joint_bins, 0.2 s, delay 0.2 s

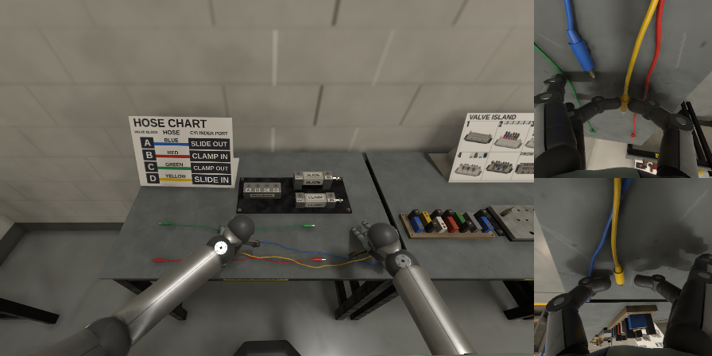R joints -10 23 -4 103 -6 -82 -3, 450 -396 9, 20 -32 -92, 94 34 9, 30, tips 0 -25 129, 23 100 132, 0 22 130, -23 102 129. L joints 15 16 -49 93 6 -101 35, 468 145 14, 13 36 -92, -99 10 -11, 7, tips 0 15 129, 23 -84 142, 0 -10 131, -23 -82 143. Torso joints 910. Base. Camera 132 -3 784, 66 -2 -75, -3 -100 0

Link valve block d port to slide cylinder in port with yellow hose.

128 128 127 127 128 130 128 33 128 132 126 128 126 129 128 119 124 128 125 131 128 128 128 128 128 128 128 0 128 128 128 128 128 128 128 128 128 128 128 128 128 128 128 128
